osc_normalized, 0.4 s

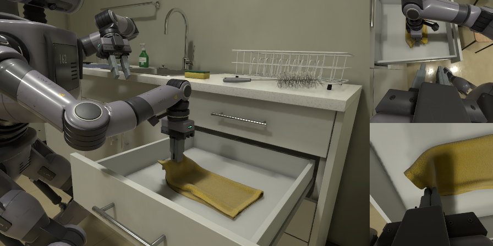R 504 -172 696, 2 0 -100, 67 -74 1, 6. L 327 -49 933, 29 -49 -82, -86 -51 0, 28. Camera 432 -877 998, 13 96 -26, 99 -12 5

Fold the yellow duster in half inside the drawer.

[0.273, -0.301, 0.168, -0.050, -0.040, 0.002, 0.88, 0.000, 0.000, 0.000, 0.000, 0.000, 0.000, 0.40]
